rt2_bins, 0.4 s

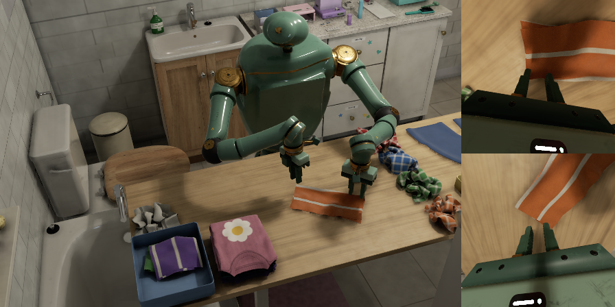R 475 -102 98, 7 5 -100, 95 30 8, 22. L 578 88 56, 1 0 -100, -75 -66 -1, 30. Base. Camera 1690 -587 1243, -77 16 -62, 26 96 -7

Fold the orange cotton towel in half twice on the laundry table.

0 128 128 128 128 128 128 205 117 133 112 127 128 159 185 128 128 128
